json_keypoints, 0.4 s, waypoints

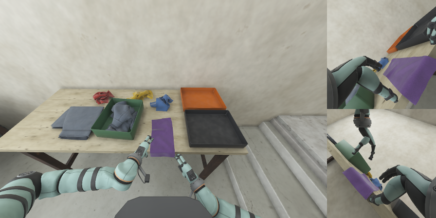R 328 -77 830, 69 37 -62, 55 29 79, 48, tips 13 9 105, 18 70 105, 3 70 105. L 388 77 877, 48 -16 -86, -82 27 -51, 79, tips 13 7 104, 18 -85 105, 3 -85 105. Base. Head 0 40. Camera 115 0 1429, 71 0 -70, 0 -100 0
{"right": {"points": [245.0, -121.6, 903.8, 309.5, -87.2, 802.7, 346.9, -67.5, 856.4], "thumb": [12.6, 9.1, 104.5], "index": [17.6, 69.9, 105.3], "middle": [3.4, 69.9, 104.9]}, "left": {"points": [330.3, 96.1, 980.3, 347.5, 90.0, 851.7, 428.5, 63.1, 902.1], "thumb": [12.5, 6.6, 104.4], "index": [18.0, -85.4, 105.5], "middle": [3.0, -84.7, 105.5]}, "base": [0.0, 0.0, 0.000], "head": [0.000, 0.699]}

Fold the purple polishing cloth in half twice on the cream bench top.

{"right": {"points": [244.8, -121.7, 903.9, 309.3, -87.3, 802.7, 346.8, -67.5, 856.6], "thumb": [12.6, 8.9, 104.5], "index": [17.8, 70.5, 105.3], "middle": [3.4, 69.8, 104.9]}, "left": {"points": [432.7, 72.3, 974.5, 406.4, 73.6, 847.5, 502.9, 62.9, 865.7], "thumb": [12.6, 6.9, 104.7], "index": [17.9, -84.7, 105.6], "middle": [3.0, -84.8, 105.5]}, "base": [-0.1, 0.0, 0.000]}
